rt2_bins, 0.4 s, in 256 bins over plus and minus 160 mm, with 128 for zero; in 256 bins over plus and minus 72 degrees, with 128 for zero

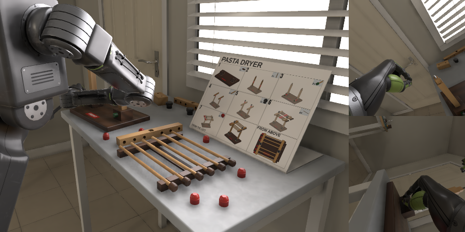R 448 164 46, 78 9 -62, 31 81 51, 0, tips 15 40 124, 17 49 125, 7 43 71, -10 40 63, -21 39 56. L 501 220 337, 40 -14 -91, -85 31 -42, 0, tips 16 -44 124, 21 -52 126, 6 -45 63, -10 -43 56, -22 -42 51. Base. Camera -458 -723 401, 85 41 -33, 44 -90 0

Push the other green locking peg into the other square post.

0 129 127 128 128 128 128 255 127 121 132 126 136 132 128 129 126 128 129 127 128 129 126 128 128 128 128 128 128 255 128 128 128 128 128 128 128 128 128 128 128 128 128 128 128 128 128 128
